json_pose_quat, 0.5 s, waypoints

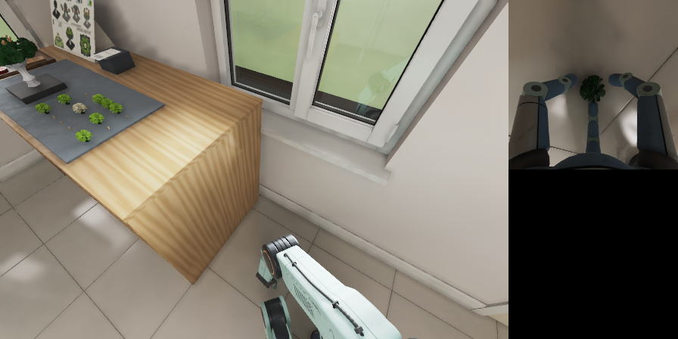R 350 33 33, 18 -25 -95, -58 -81 10, 54, tips 0 -35 147, 30 17 147, -30 17 146. Base. Head -12 50. Camera 100 194 1250, 63 -13 -77, -21 -98 0
{"arm": {"position": [0.350, 0.033, 0.033], "rotation": [0.091, 0.942, -0.298, 0.125], "gripper": 0.054, "thumb": [0.000, -0.035, 0.147], "index": [0.030, 0.017, 0.147], "middle": [-0.030, 0.017, 0.146]}, "base": [0.000, 0.000, 0.000], "head": [-0.208, 0.873]}

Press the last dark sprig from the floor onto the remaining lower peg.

{"arm": {"position": [0.348, 0.033, 0.033], "rotation": [0.155, 0.933, -0.298, 0.129], "index": [0.030, 0.018, 0.147], "middle": [-0.031, 0.018, 0.146]}}
